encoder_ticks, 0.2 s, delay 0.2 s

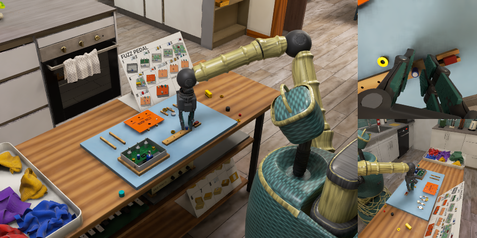R joints 144 24 53 108 -45 -72 94, 634 -24 51, 0 0 -100, -58 -82 0, 22. Torso joints 280. Base. Camera -418 999 1080, 60 -56 -57, -68 -73 0
3686,2325,2647,3274,1539,1231,3120,22,280,0,0,2048

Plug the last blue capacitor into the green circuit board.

3687,2325,2647,3274,1540,1230,3120,0,280,0,0,2048
